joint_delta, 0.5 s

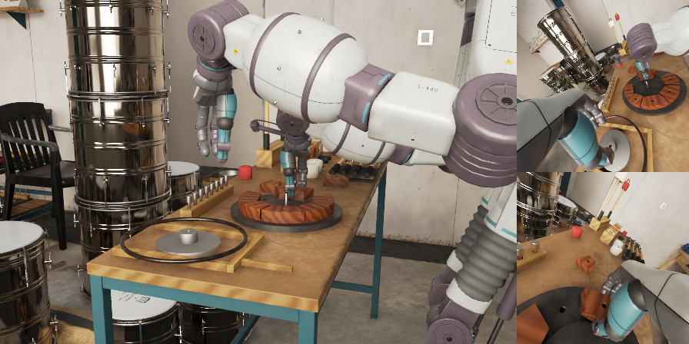R joints 13 -15 -28 101 -53 -115 94, 481 1 44, 0 0 -100, 9 -100 0, 46, tips 21 26 153, 30 91 154, 6 92 154. L joints 10 47 10 115 73 -81 -35, 520 400 215, 0 0 -100, -64 76 0, 50, tips 21 -23 153, 29 -93 154, 6 -93 154. Torso joints 540. Camera 103 1283 390, 34 -91 -22, -94 -35 1

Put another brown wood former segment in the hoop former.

R500497499497498501503485t502522496i499485497m500493498 L500500500500500500500501t500500500i500501500m500500500
